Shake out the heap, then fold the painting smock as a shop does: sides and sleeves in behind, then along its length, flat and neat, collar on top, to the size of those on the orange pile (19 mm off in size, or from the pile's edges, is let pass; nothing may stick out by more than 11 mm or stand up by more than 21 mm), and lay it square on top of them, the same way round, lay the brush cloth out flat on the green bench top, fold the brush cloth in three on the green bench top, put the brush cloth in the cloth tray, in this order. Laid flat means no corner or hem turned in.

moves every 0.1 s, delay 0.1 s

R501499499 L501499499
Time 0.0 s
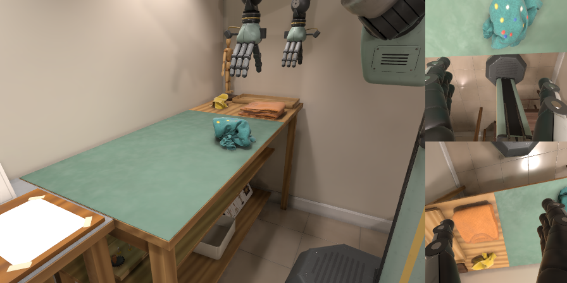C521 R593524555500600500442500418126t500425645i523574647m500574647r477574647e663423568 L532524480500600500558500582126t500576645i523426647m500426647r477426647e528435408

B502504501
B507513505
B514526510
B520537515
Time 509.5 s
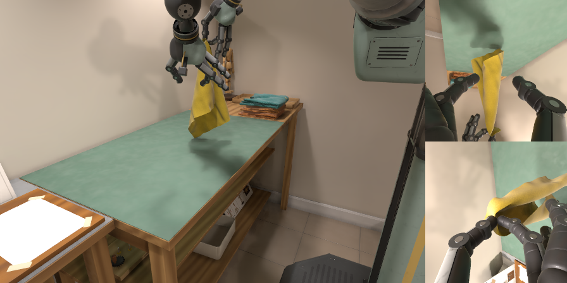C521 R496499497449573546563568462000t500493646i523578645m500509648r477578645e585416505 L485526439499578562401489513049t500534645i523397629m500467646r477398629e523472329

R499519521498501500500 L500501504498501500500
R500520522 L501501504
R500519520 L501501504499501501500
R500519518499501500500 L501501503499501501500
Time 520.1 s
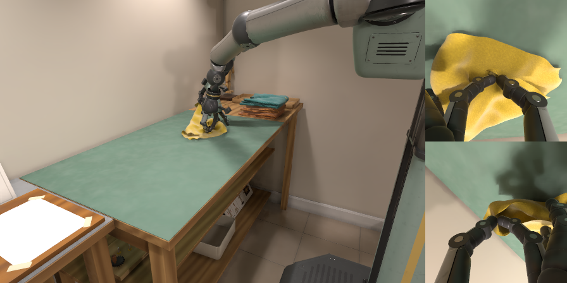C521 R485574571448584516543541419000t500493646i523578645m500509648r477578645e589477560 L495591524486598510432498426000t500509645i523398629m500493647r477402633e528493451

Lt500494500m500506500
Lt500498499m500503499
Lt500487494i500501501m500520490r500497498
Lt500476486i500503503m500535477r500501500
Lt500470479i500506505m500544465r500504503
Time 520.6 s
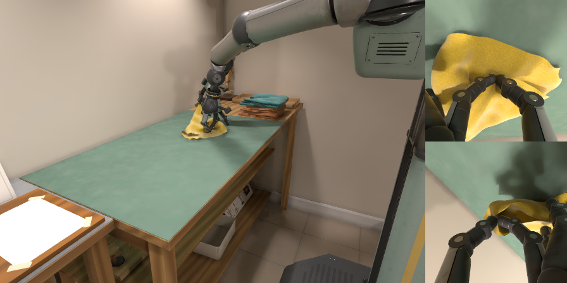C521 R485574571448584516543541420000t500493646i523578645m500509648r477578645e589477560 L495591524486598510432498426000t500506646i523398629m500494648r477402633e528493451

Lt500471480i500506505m500543466r500506505
Li500506505r500507505
Lt500473482i500506505r500507505
Li500507505r500506504
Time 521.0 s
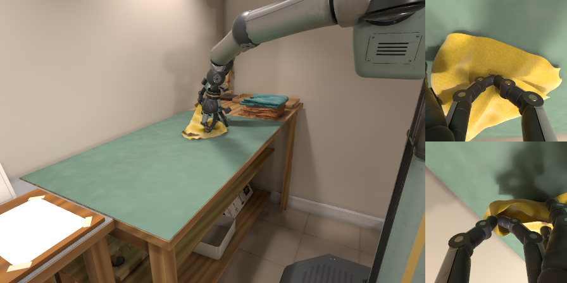C521 R485574571448584516543541420000t500493646i523578645m500509648r477578645e589477560 L495591524486598510432498426000t500504644i523404634m500495647r477406637e528493451

Li500507504r500507504
Li500507504
Li500507504
Li500507504r500505502
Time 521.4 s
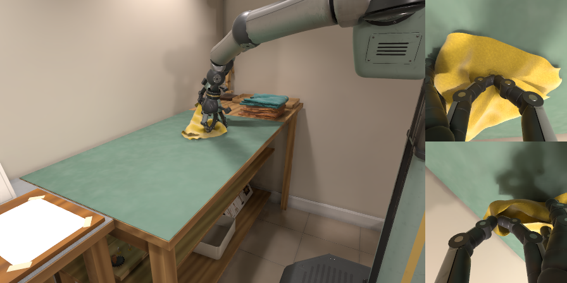C521 R485574571448584516543541420000t500493646i523578645m500509648r477578645e589477560 L495591524486598510432498426000t500504644i523412640m500495647r477414642e528493451

Li500507504r500505502
Li500507503r500505502
L500495496r500504502
L499489494
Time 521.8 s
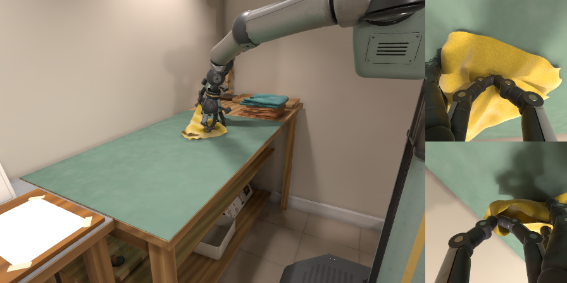C521 R485574571448584516543541420000t500493646i523578645m500509648r477578645e589477560 L495591524486598510432498426000t500504644i523419643m500495647r477419644e528493451

L498485493
L498485492
L499485492
L499485493
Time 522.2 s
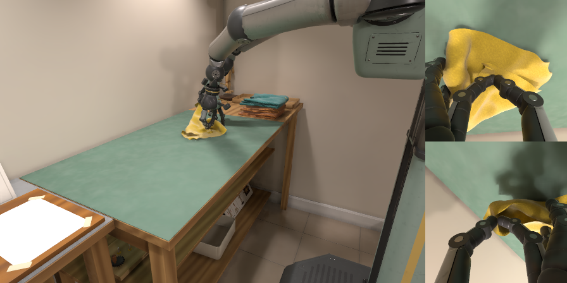C521 R485574571448584516543541420000t500493646i523578645m500509648r477578645e589477560 L494586522486598510432498426000t500504644i523423645m500495647r477422645e524489447

L498484494
L498484493
L500488494
hold
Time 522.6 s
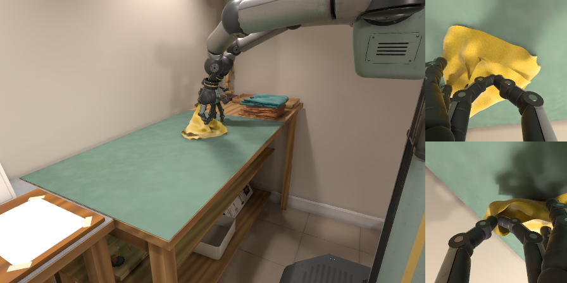C521 R485574571448584516543541419000t500493646i523578645m500509648r477578645e589477560 L493580519486598510432498426000t500504644i523423645m500495647r477423645e520485444

L500498498
Lt500497499i500496499m500509496r500496498
Li500490495r500490495
Lt500497499i500487493m500508496r500486493
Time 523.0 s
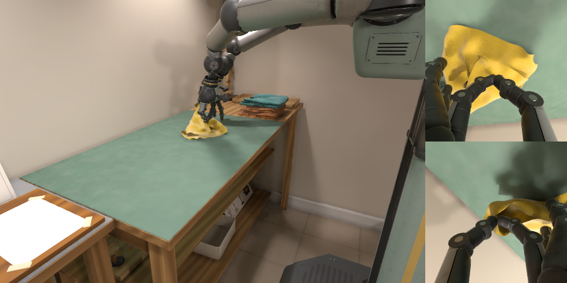C521 R485574571448584516543541419000t500493646i523578645m500509648r477578645e589477560 L493578519486598510432498426000t500504644i523422645m500494648r477422645e519484443

L501499498t500495498i500487493m500510495r500487492
Li500490494r500491494
Lt500493496m500514493
Lt500492495i500496497m500516492r500498499
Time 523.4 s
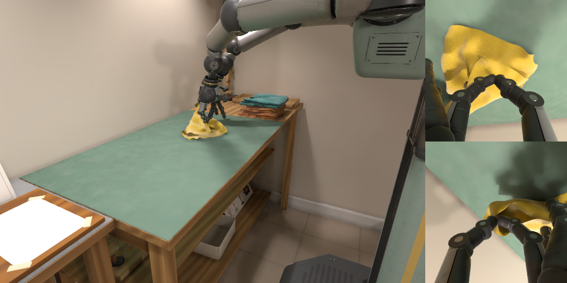C521 R485574571448584516543541419000t500493646i523578645m500509648r477578645e589477560 L493578519486598510432498426000t500505645i523406636m500494648r477408637e520484443

Lt500491495i500496497m500517491r500501500
Lt500484492i500497497m500526485
Lt500480488i500501500m500533478r500502501
Li500503502r500506504
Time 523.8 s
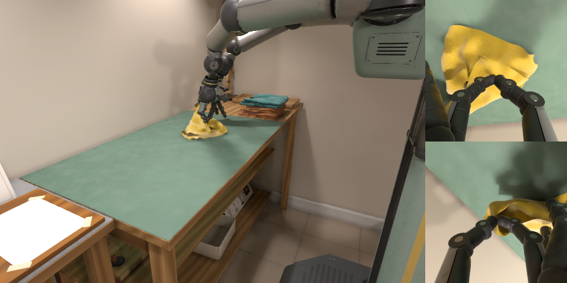C521 R485574571448584516543541419000t500493646i523578645m500509648r477578645e589477560 L493578519486598510432498426000t500505644i523404635m500494647r477407637e520484443

Lt500482490i500507504m500530481r500505503
Lt500480489i500507504m500534478r500506504
Lt500480488i500507504m500534477r500505503
Lt500481489i500505503m500533478
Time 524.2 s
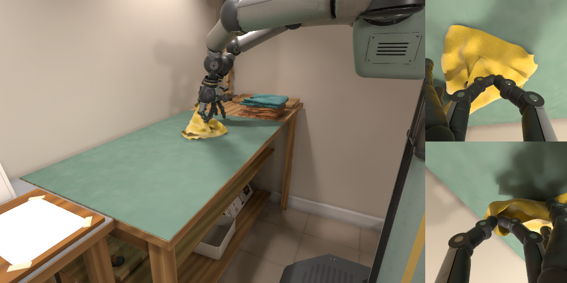C521 R485574571448584516543541420000t500493646i523578645m500509648r477578645e589477560 L493578519486598510432498426000t500504644i523409638m500494647r477412640e520484443

Lm500532479
Li500503502m500533478
hold
hold
hold
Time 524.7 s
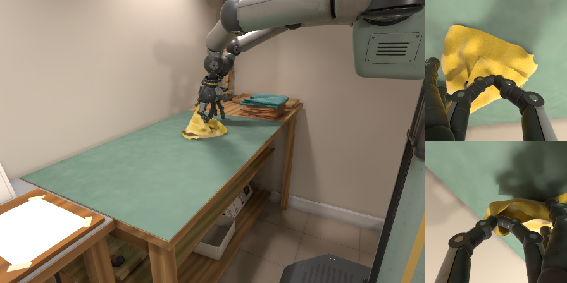C521 R485574571448584516543541420000t500493646i523578645m500509648r477578645e589477560 L493578519486598510432498426000t500504644i523416642m500494647r477415642e520484443

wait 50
L501501500499502500500t500482490m500531480
L501503502499504500500t500494495i500494496m500518489r500494497
L501504503499504499500t500512500i500487492m500495497r500487491
L501504503498503499500t500520501i500487491m500482499r500483488
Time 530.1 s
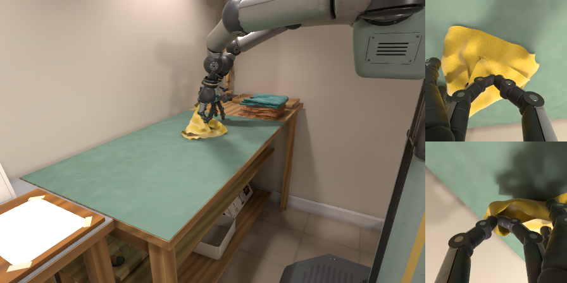C521 R485574571448584516543541420000t500493646i523578645m500509648r477578645e589477560 L493579520486599509431497428000t500504644i523416642m500494647r477415642e521485445

L501504502498503500500t500520501i500489492m500481500r500489491
L502504502499504500500i500492493m500485502r500493494
L501505501
L501506500r500496496
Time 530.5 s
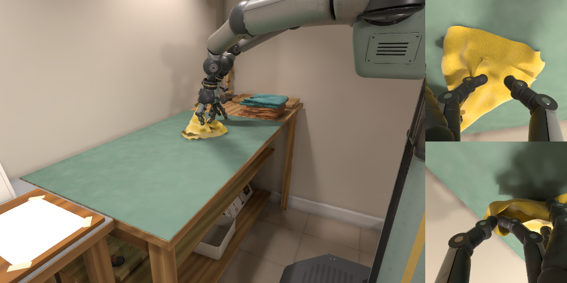C521 R485574571448584516542541419000t500493646i523578645m500509648r477578645e589477560 L493582522488599507426496433027t500523645i523401632m500478646r477401632e526487450

L502506499500500500500m500499500r500496496
L502506499
L501506499
L502506499
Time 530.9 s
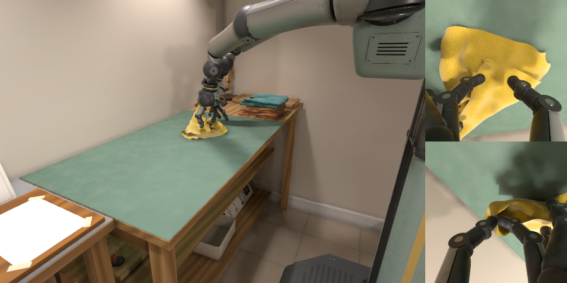C521 R485574571448584516543541420000t500493646i523578645m500509648r477578645e589477560 L493585523488599507426496433033t500526645i523398629m500476647r477401632e529489453

L501506498
L501506497
L501506497
L501506497
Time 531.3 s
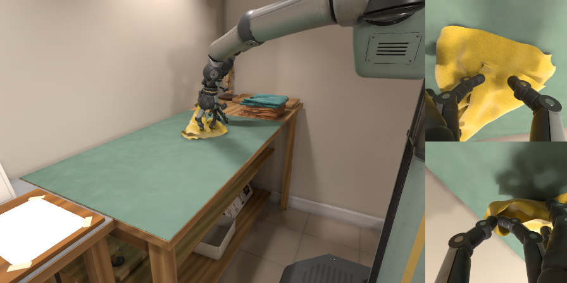C521 R485574571448584516543541419000t500493646i523578645m500509648r477578645e589477560 L493588523488599507426496433033t500526645i523398629m500476647r477401633e532492454

L502506497
L502505497e508505505
L502503497
hold
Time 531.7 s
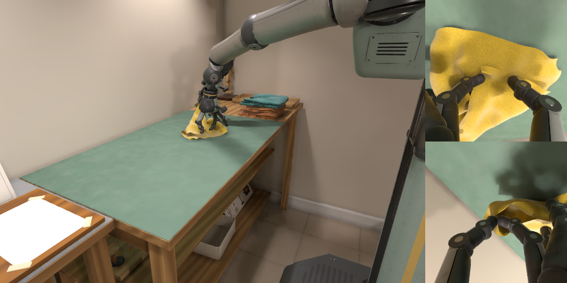C521 R485574571448584516543541419000t500493646i523578645m500509648r477578645e589477560 L493591523488599507426496433033t500526645i523398629m500476647r477401633e535494456

hold
L501499496
hold
Lt500499500m500501500r500496497
L502500495502500499500t500496500m500504500
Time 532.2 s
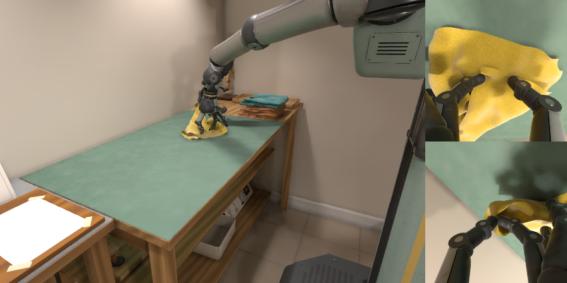C521 R485574571448584516543541420000t500493646i523578645m500509648r477578645e589477560 L493592524488599507426496433033t500526645i523398629m500476646r477401633e535494456

L501500495504500498500
Lt500496500m500504500
R500499498 Lt500496500m500504500
Lt500496500m500504500
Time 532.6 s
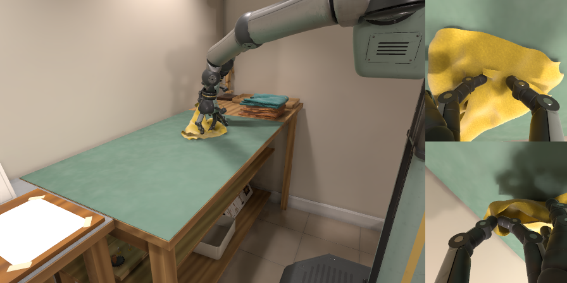C521 R485574571448584516543541420000t500493646i523578645m500509648r477578645e589477560 L493592523490599511426500433026t500523645i523398629m500479646r477398630e530493452

Lt500496500m500504500
L502499497t500496500m500504500
Lt500496500m500504500
Lt500496500m500504500
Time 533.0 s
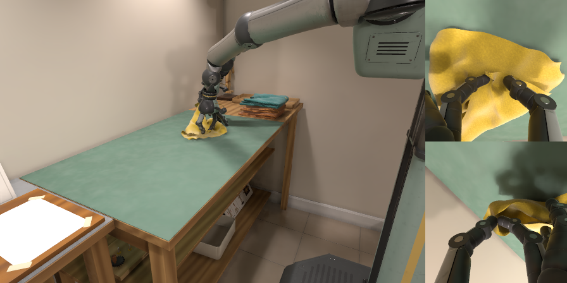C521 R485574571448584516542541419000t500493646i523578645m500509648r477578645e589477560 L493592523490599511426500433019t500519645i523398629m500483646r477398629e530493452

Lt500496500m500504500
Lt500496500m500504500
Lt500496500m500504500
Lt500496500m500504500
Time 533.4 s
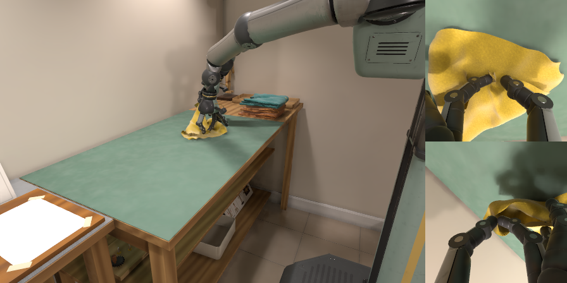C521 R485574571448584516543541420000t500493646i523578645m500509648r477578645e589477560 L493592523490599511426500433010t500515645i523398629m500487646r477398629e530493452

Lt500496500m500504500
Lt500496500m500504500
Lt500496500m500505500
Lt500495500m500505500
Lt500495500m500506500
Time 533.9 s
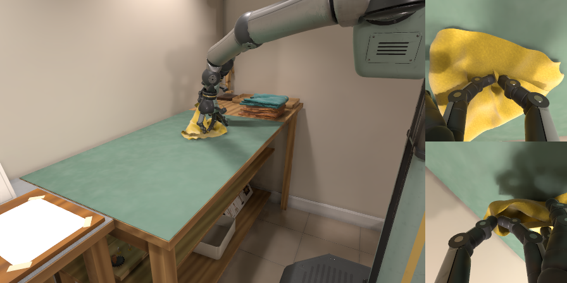C521 R485574571448584516543541420000t500493646i523578645m500509648r477578645e589477560 L493592523490599511426500433003t500511645i523398629m500491647r477398629e530493452

Lt500494499m500502499
Lt500494498m500510496
Lt500482491i500502502m500527485r500503503
Lt500473483i500504503m500541472r500506505
Lt500470480i500506505m500544466r500506505
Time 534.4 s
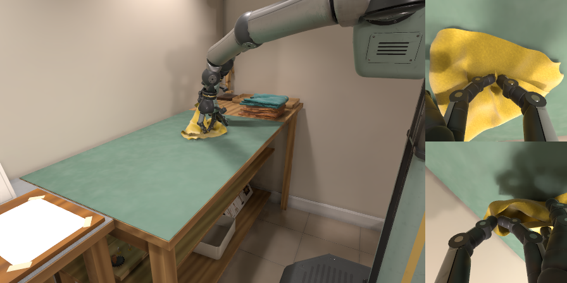C521 R485574571448584516543541420000t500493646i523578645m500509648r477578645e589477560 L493592523490599511426500433000t500509646i523398629m500491648r477398630e530493452

Li500506505m500544467r500506505
Lt500471481i500506505r500506505
Li500507505r500506505
Li500507504r500506504
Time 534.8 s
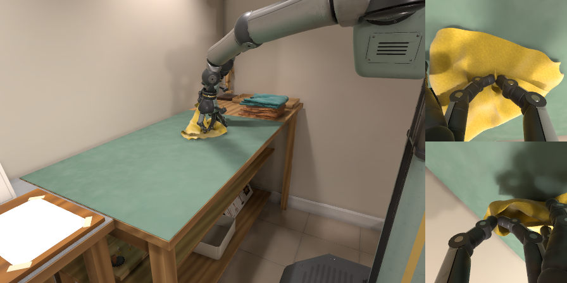C521 R485574571448584516543541420000t500493646i523578645m500509648r477578645e589477560 L493592523490599511426500433000t500508645i523404634m500491647r477404635e530493452

Li500507504
Li500507504r500503502
Lr500504503
Li500505503r500505503
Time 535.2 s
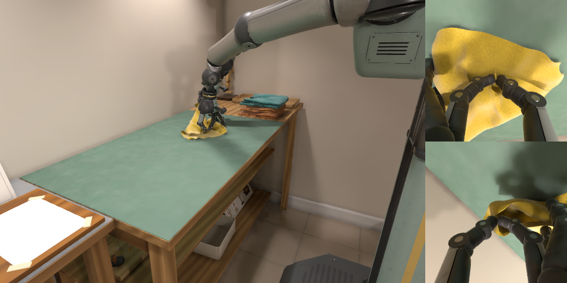C521 R485574571448584516543541420000t500493646i523578645m500509648r477578645e589477560 L493592523490599511426500433000t500508645i523413639m500491647r477411640e530493452

Li500505503r500502501
Lr500499499
Li500505503r500501500
Li500504502
